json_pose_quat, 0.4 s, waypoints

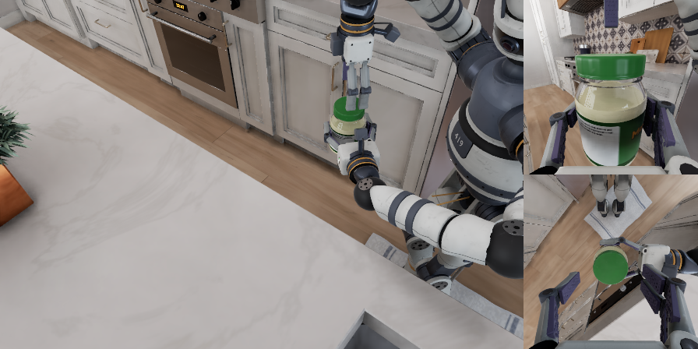R 369 1 171, 0 0 -100, 0 100 0, 96. L 370 -10 56, 0 -100 -9, -100 0 0, 81. Camera 572 745 762, 1 -67 -75, -99 8 -9
{"right": {"position": [0.369, 0.001, 0.171], "rotation": [0.001, 0.000, -1.000, 0.000], "gripper": 0.096}, "left": {"position": [0.370, -0.010, 0.056], "rotation": [0.476, 0.522, -0.522, 0.478], "gripper": 0.081}}

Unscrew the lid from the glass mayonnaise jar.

{"right": {"position": [0.369, 0.001, 0.155], "rotation": [0.000, -0.001, -1.000, 0.000], "gripper": 0.099}, "left": {"position": [0.370, -0.010, 0.058], "gripper": 0.071}}
